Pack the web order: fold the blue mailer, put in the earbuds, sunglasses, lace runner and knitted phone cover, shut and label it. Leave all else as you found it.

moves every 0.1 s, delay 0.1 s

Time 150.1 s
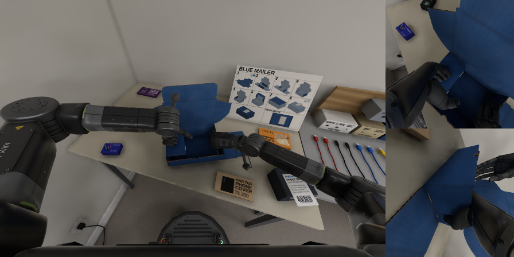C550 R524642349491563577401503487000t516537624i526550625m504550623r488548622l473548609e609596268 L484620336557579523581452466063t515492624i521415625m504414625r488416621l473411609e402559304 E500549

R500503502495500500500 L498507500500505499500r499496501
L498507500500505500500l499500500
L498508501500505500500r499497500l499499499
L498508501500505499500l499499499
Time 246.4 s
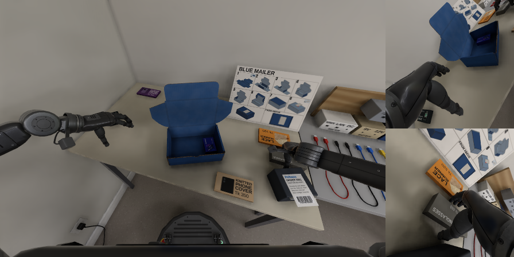C550 R606646323519598493535500594088t515495624i521599625m504599625r487599622l472599605e630562247 L419608331515598515431521430096t515513623i521396625m504394625r487394621l472395602e358555242 E500549

hold
R500499501
hold
hold
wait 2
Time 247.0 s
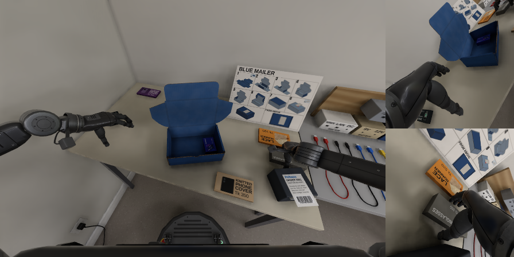C550 R606646323519598493535500594088t515495624i521599625m504599625r487599622l472599605e630562247 L419608331515598515431521430096t515513623i521396625m504394625r487394621l472395602e358555242 E500549

hold
Rt500506500i500495500m500495500r500496500l500496502
Ri500494500
Rt500506500i500494500m500494500r500496500l500496502
Rt500506500i500494500m500495500r500496500l500496502
Rt500506500i500494500m500495500r500496500l500496502
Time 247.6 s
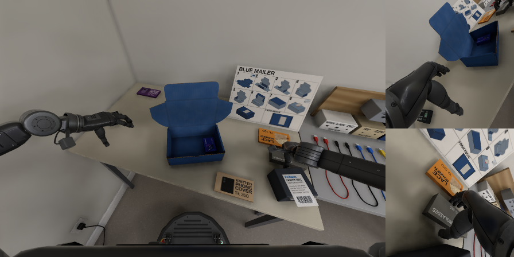C550 R606646323519598493535500594076t515502624i521592625m504593625r487595622l472595607e630562247 L419608331515598515431521430096t515513623i521396625m504394625r487394621l472395602e358555242 E500549

Rt500506500i500494500m500495500r500496500l500496502
Rt500505500i500494500m500495500r500496500l500496501
Rt500505500i500494500m500495500r500495500l500495501
Rt500505500i500495500m500495500r500495500l500495500
